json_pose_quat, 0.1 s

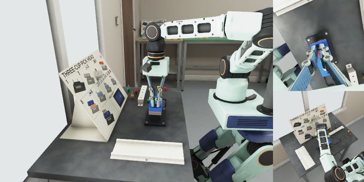R 381 156 953, -1 0 -100, 99 -15 -1, 8. Camera 389 923 1314, 9 -92 -38, -100 -8 -2
{"arm": {"position": [0.381, 0.156, 0.953], "rotation": [0.002, -0.759, -0.651, 0.002], "gripper": 0.008}}

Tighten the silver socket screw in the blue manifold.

{"arm": {"position": [0.382, 0.159, 0.955], "rotation": [0.002, -0.823, -0.568, 0.002], "gripper": 0.000}}
